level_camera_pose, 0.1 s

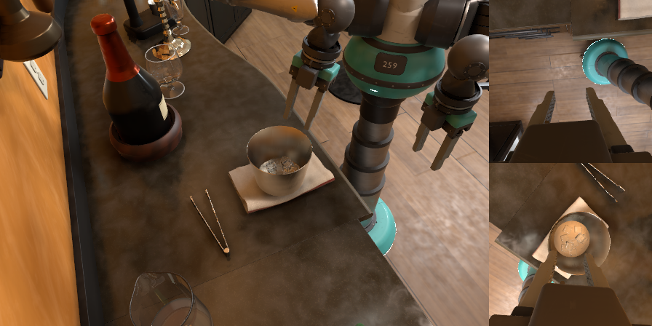R 68 540 565, -23 97 -7, -82 -15 55, 39. L 321 588 486, -1 100 0, -38 -1 93, 44. Camera 773, -6 77 64, 100 8 0
R517635391477597493418485555039 L580647371499600500462499593044

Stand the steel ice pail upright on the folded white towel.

R517634391477597493418484555039 L580647371499600500462500593044
